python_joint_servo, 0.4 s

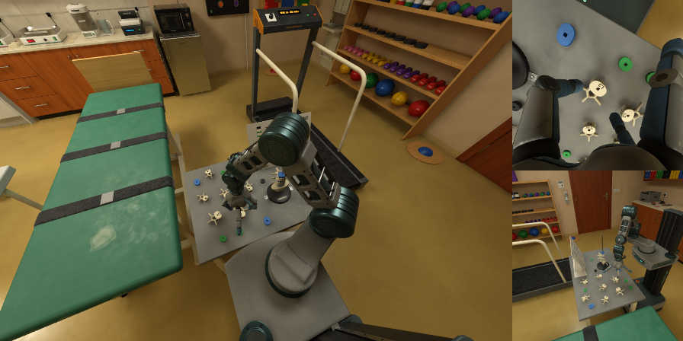R joints 67 -107 36 117 0 28 -30, 387 68 98, -1 -1 -100, 34 94 -1, 72, tips 0 -46 157, 124 0 138, 0 45 157, -124 0 138. Torso joints 594. Base. Head -22 52. Camera 11 135 859, 58 -23 -78, -37 -93 0
arm.servo_j([1.169, -1.871, 0.621, 2.044, 0.002, 0.487, -0.525])
arm.gripper.move(0.072)
arm.move_thumb(0.000, -0.046, 0.157)
arm.move_index(0.124, 0.000, 0.138)
arm.move_middle(0.000, 0.045, 0.157)
arm.move_ring(-0.124, 0.000, 0.138)
torso.move(0.594)
base.move(0.000, 0.000, 0.000)
head.move(-0.380, 0.899)

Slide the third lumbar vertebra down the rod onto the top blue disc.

arm.servo_j([1.160, -1.861, 0.701, 2.040, -0.003, 0.404, -0.523])
arm.move_index(0.123, 0.000, 0.139)
arm.move_ring(-0.124, 0.000, 0.139)
